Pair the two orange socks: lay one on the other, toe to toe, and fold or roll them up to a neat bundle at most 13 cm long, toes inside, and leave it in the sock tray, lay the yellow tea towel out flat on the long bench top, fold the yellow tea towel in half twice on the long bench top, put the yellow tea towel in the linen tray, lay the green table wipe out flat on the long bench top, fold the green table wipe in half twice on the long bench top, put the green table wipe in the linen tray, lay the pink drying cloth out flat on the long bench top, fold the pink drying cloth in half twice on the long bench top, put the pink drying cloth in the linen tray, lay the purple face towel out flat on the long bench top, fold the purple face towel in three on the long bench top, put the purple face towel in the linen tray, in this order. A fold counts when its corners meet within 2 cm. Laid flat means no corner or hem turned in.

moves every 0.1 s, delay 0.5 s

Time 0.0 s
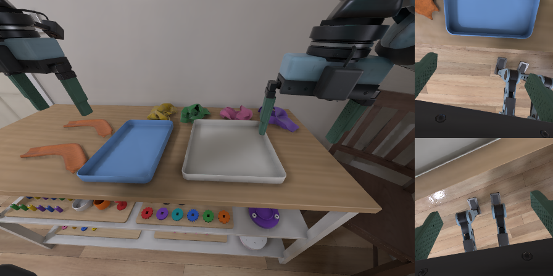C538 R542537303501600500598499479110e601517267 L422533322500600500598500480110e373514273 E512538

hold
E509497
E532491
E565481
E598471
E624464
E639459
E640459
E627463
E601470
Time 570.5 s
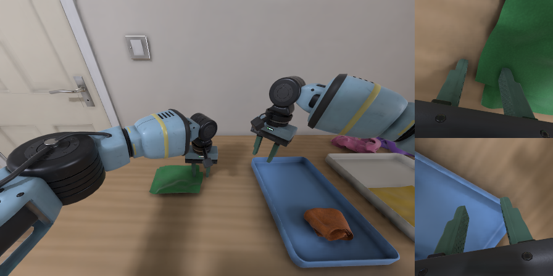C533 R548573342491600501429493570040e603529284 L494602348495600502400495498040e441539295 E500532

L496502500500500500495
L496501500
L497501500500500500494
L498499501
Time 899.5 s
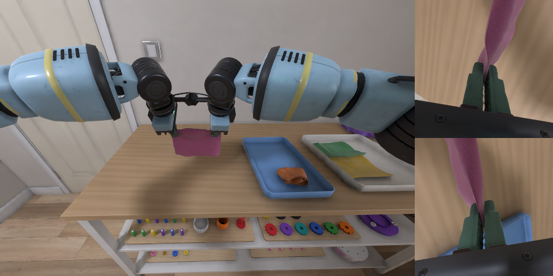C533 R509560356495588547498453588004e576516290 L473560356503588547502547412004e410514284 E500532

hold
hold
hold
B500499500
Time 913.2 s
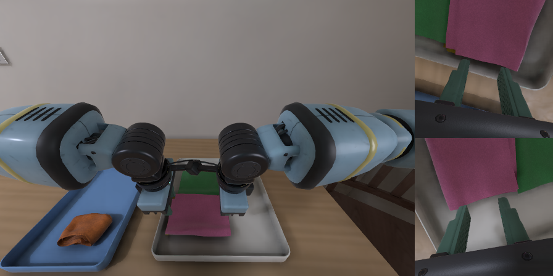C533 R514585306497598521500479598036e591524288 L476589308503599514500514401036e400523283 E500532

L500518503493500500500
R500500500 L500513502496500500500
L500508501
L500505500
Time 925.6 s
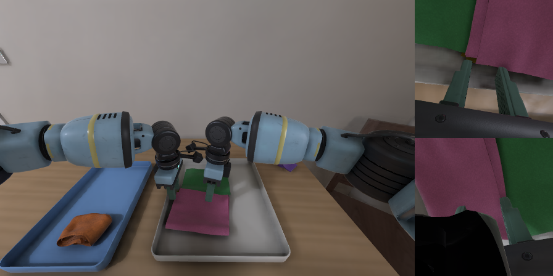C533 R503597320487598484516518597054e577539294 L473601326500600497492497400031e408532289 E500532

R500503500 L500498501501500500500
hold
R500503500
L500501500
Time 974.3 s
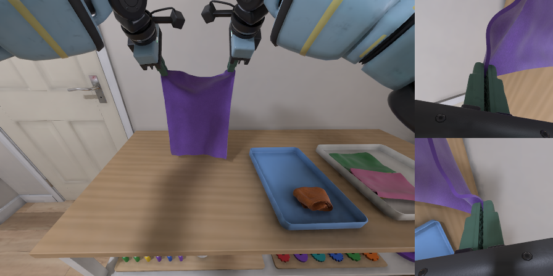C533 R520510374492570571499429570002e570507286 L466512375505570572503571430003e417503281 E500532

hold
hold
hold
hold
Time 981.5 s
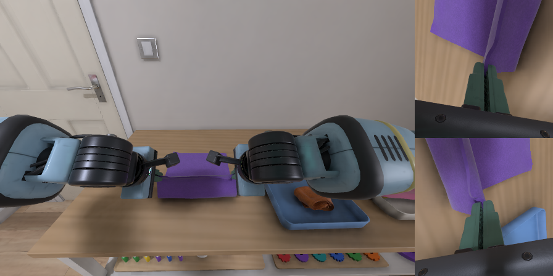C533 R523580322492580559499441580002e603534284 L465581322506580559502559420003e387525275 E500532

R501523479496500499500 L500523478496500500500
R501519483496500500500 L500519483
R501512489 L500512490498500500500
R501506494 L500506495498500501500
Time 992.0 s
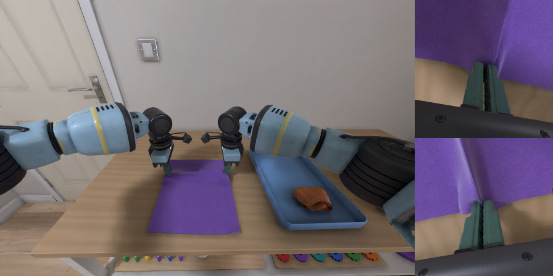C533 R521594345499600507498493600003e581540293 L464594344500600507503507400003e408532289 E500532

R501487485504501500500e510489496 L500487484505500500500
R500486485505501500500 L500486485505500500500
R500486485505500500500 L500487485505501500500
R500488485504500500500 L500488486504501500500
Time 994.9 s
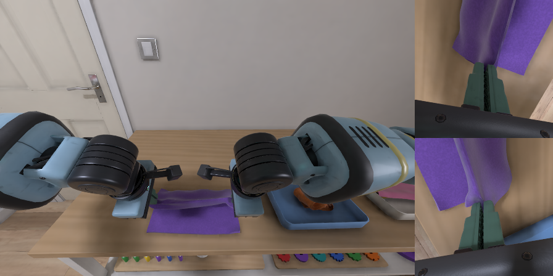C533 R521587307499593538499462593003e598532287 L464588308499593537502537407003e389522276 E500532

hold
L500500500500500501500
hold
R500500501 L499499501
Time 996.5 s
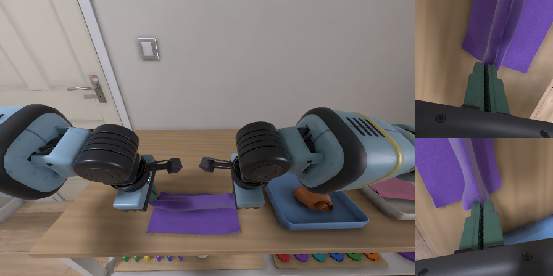C533 R522581315499595531499469595003e598532287 L464583315500595531502531405003e390522276 E500532

R502502521497500499500 L498503521497500500500
R501505520498500499500 L498506520498500500500
R501506515498501499500 L498506516498500501500e508501505
R502504510e496500501 L499505510
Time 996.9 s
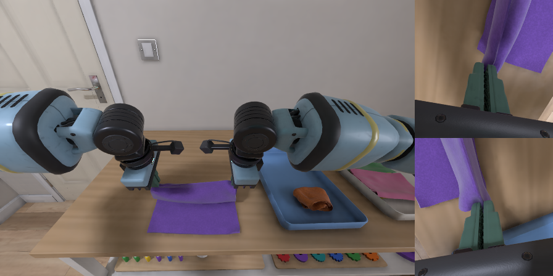C533 R522579322499597526498474597003e596531288 L464580322500597526502526403003e393521278 E500532

Le503500502
hold
R502503500 L498503500
R502498501500500500500e501495499
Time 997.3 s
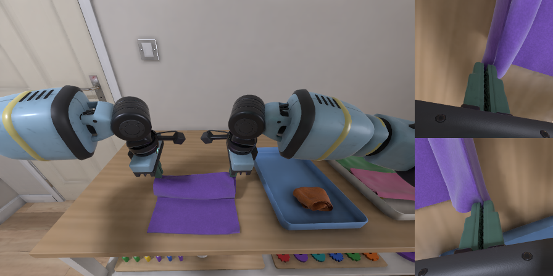C533 R522580330499598522498478598003e593532289 L463581330500598521502521402003e396523280 E500532

R502500500
hold
hold
hold
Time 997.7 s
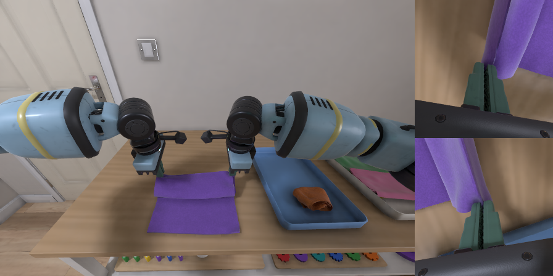C533 R522581331499598521499478598003e592533289 L464582331500598521502521402003e397523281 E500532

hold
hold
hold
hold
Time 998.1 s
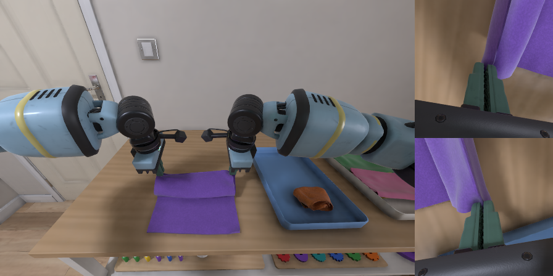C533 R522580331499598521498479598003e592532289 L464581331500598521502521402003e397523281 E500532

hold
R501497502 L498497502
R501492504 L498494504
R500488507 L498491506
R500488509 L498490508
R500490512 L498491511
R500494514 L498494514
R501498516 L498498516
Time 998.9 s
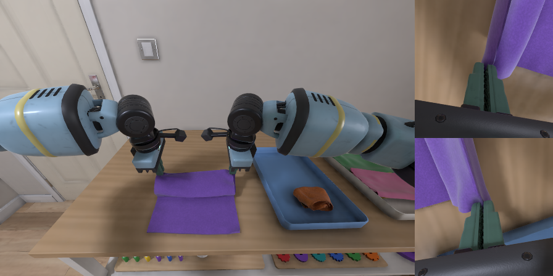C533 R522579332499598521498479598003e592531289 L463580332500598521502521402003e397523281 E500532

R502501517 L499500517e509499504
R502503515e494501502 L499503515
R502505511 L498505511
R501507503 L498508503
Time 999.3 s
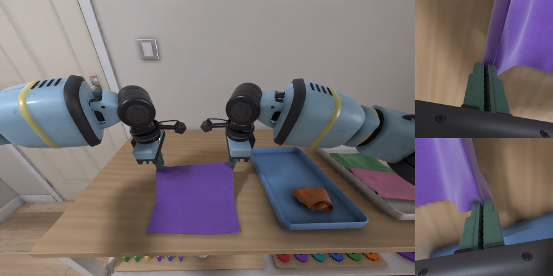C533 R521575336499598521498479598003e589530290 L463576336500598521502521402003e399522282 E500532

R501512495 L498513494
R502511490 L498512489
R502509487501500499500 L498510488501499501500
R502506489 L498506490
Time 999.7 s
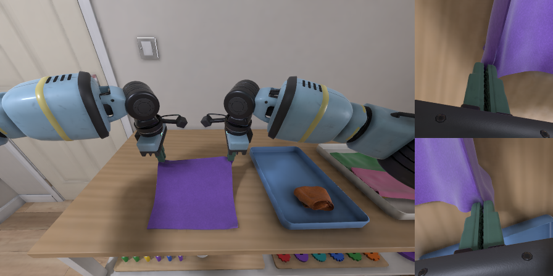C533 R522575342499598521498479598003e586530291 L463576342500598521502521402003e402521283 E500532

R502503493501500500500 L499503492
R502501497 L499502496500500500500
hold
L498501500
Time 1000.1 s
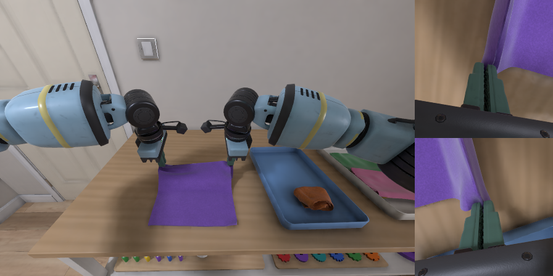C533 R522580339499598522498478597003e589532290 L463581339500597522502522403003e400523283 E500532

L498500500500500501500
hold
hold
hold
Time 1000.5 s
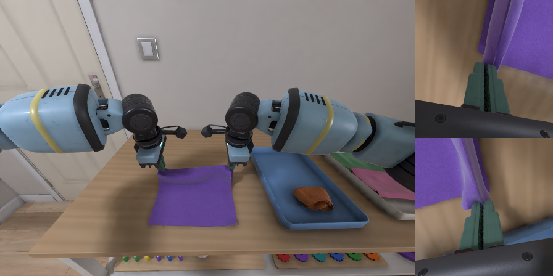C533 R522580337498597523498477597003e590532290 L463582337500597523502523403003e398523282 E500532

R502500495501501499500 L498501496501500501500
R502500490502501499500 L498501490502500501500
R501499485503500499500 L498500486503500501500
R501498483503500499500e508494496 L498500483503500501500
R501499482503500499500 L498500482503500501500
R501500482503500500500 L498500481504499500500
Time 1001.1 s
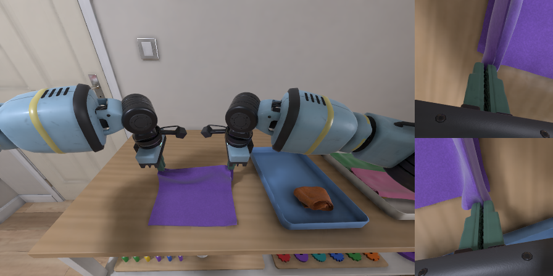C533 R522580337498597523498477597003e590532290 L463582336500597523502523403003e398523282 E500532

R502503481504500500500 L498503481504499500500
R502504482504500499500 L498504483504500501500
R502507483504501499500 L499507483503500501500
R502509483503501500500 L499509483503500501500
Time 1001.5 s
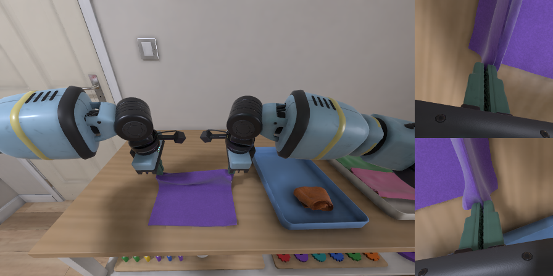C533 R521581329499596528498472596003e593532289 L463582329500596528502528404003e394523280 E500532

R502510484503500500500 L499510483504500501500e496499497
R502511485504500499500 L500510484504500501500
R501512485 L499512485503500501500
R501513485502500499500 L498514485502500501500
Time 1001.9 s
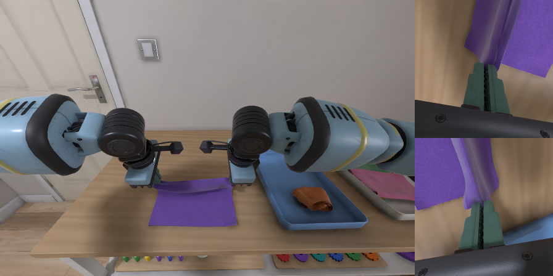C533 R521582323499594533498467594003e596532288 L463583323500594533502533406003e391523277 E500532

R501513486502500500500 L499514486502499500500
R501513486502501500500 L499514487502499500500
R501511489 L499511490
R501508493501500499500 L499508493501500501500
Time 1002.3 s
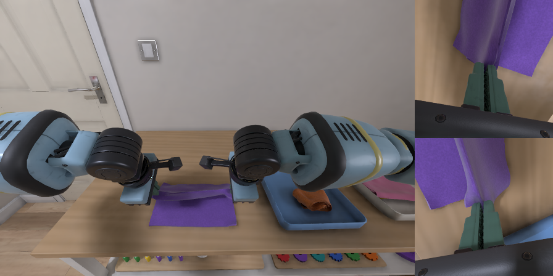C533 R522587316499593538498462593003e598535288 L463588316500593538502538407003e389525277 E500532

hold
hold
hold
hold
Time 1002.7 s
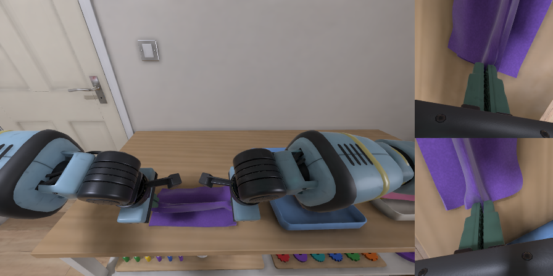C533 R521593310499591540499460591003e598537288 L463594310500591540503540409003e388527277 E500532

R501502497501500500500 L499502497
R501503495 L499504495501501500500
R501505493502501500500 L498505493502501500500
R501506491 L498506492502500501500
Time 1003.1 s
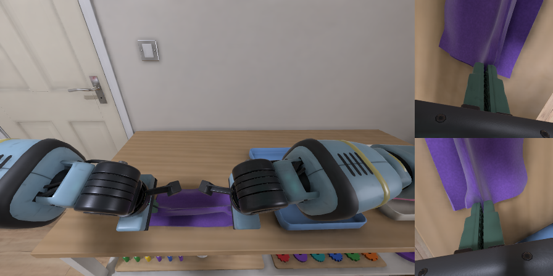C533 R521594309499591541498459591003e598538288 L463595309499591541502541409003e388528277 E500532

R501506490502501499500 L499506491502500501500
R502507491502501499500 L499507491
R501507490 L498507491501501501500
R501507490502501500500 L499507491502500501500
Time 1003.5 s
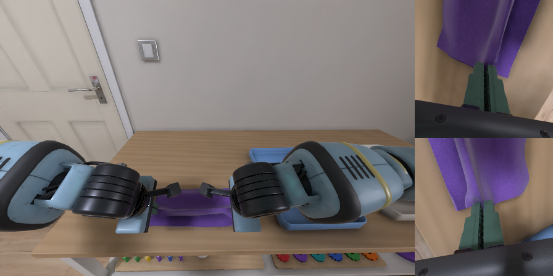C533 R521595308498591542499458591003e598539288 L463596308500591542502542409003e388529277 E500532

R502507491 L499508491
R502507491 L499509492501500500500
R502505493 L499506494
R502504495 L499504496
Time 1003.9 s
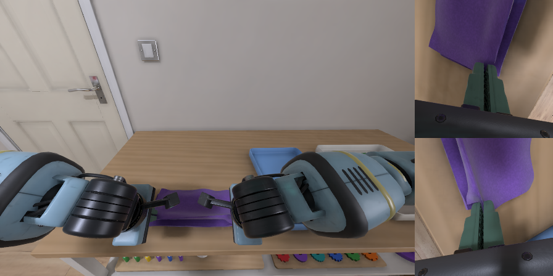C533 R521598304499590544500456590003e597540288 L463598305500590544501544410003e388530277 E500532

L499503498
hold
hold
R501501498499500499514 L498501498499500501514
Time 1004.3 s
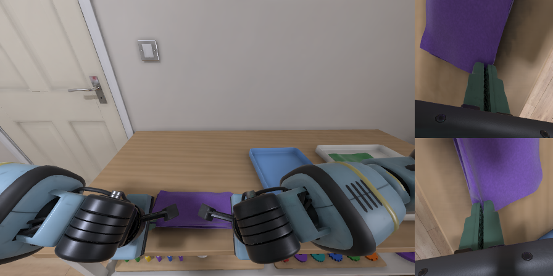C533 R521600300499589546500454589003e597542289 L463601301500589546501546411003e388532277 E500532

R501501497498500499525 L498501498497500501524
R501499497497500500500 L499499497496500500500
R502498497496500500500 L498498497496500500500
R508497498496500500500 L492498497496500500500
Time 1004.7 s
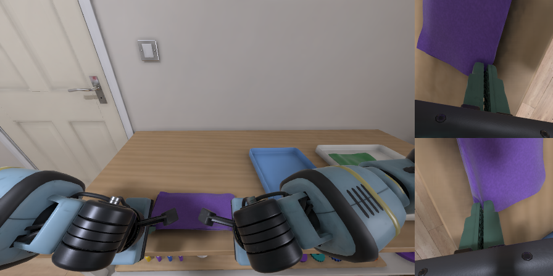C533 R522601299499589546500454589003e597542289 L463602301500589546501546411003e388533278 E500532

R513497498495500500500 L486497498495500500500
R518495498495500500500 L482495498495501500500e483494483
R520493500495500500504 L481493499495500500504
R516489504494500500500 L484489502494499500500
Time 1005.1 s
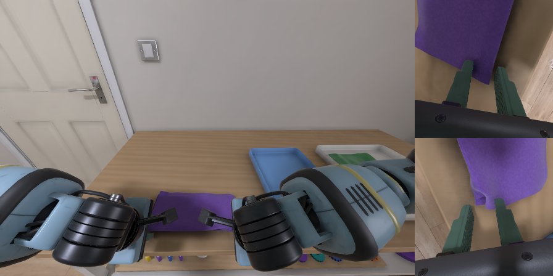C533 R522601298500591542500458591028e597542288 L462601299500591542501542409027e387532277 E500532

R511486509492499501507 L488486508492499500511
R506484515488498501500 L492485515488499499500
R504486519485498501511e502491498 L496486520485499498511
R499488522485499501500 L501488524485500499500
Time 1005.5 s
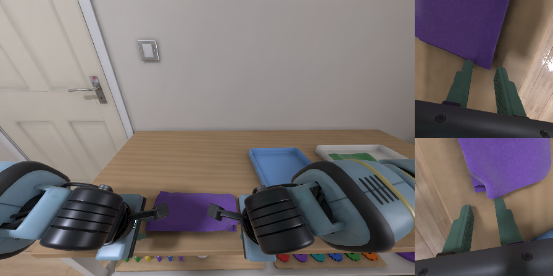C533 R528599298500593536500464593028e606541284 L456600299500593536500536407027e380530270 E500532

R496491523486500500500 L505490524486500499500
R494495518488500500500 L505494520488500499500
R493498513492500500500 L504498514492500499500
R496499506 L503500507
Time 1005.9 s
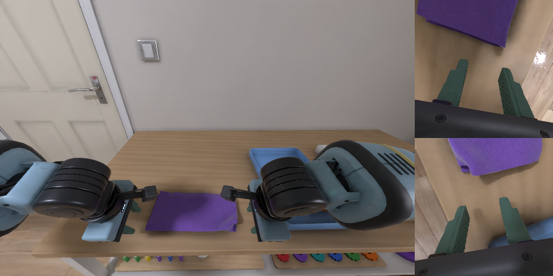C533 R533592303498598519498481598050e609538282 L451593304501598519502519402050e378528268 E500532

hold
R500500500
hold
hold
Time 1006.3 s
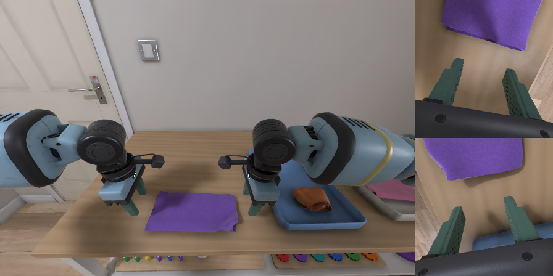C533 R531589311497600502498498600050e604537285 L453590312502600502502502400050e385527274 E500532

hold
R494500491501500500500 L504500490501500501500
R487501483503500500495 L509502480503500501494
R485503480504500500500 L511504477504500500500e499495498
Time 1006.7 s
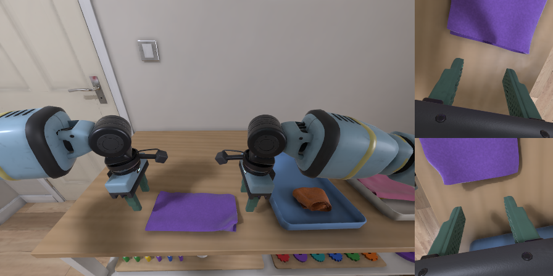C533 R530589312497600501498499600050e603537285 L453590313503600501502501400050e385528275 E500532

R485507482504500500491 L511507479504500500492
R485511485504500500500 L512511482504500500500
R485516487504500500496 L513516485504500500496
R486518491503500500500 L513518491503500501500
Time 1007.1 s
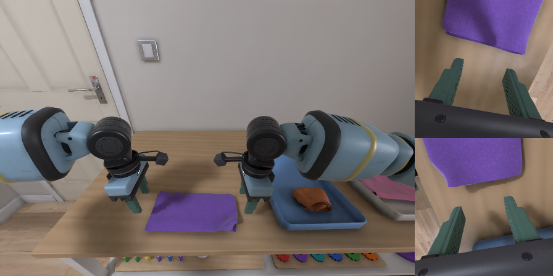C533 R528589308497600503498497600049e602537286 L455591309502600503502503400048e385527274 E500532

R488521495502500500500 L512520495502500500500
R493518499 L507518498
R498513500 L502512499500500500500
R500509500 L500508500e502500501
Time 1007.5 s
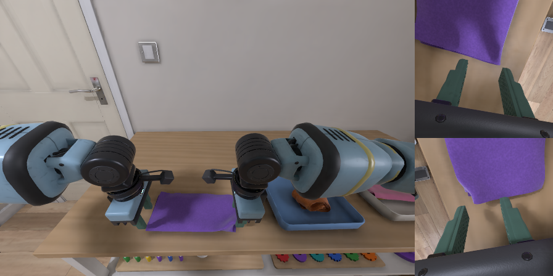C533 R521595302498600509498491600036e598539288 L460597302502600509502509400036e386528275 E500532

R501507500e500500501 L500506500
hold
hold
L500503500
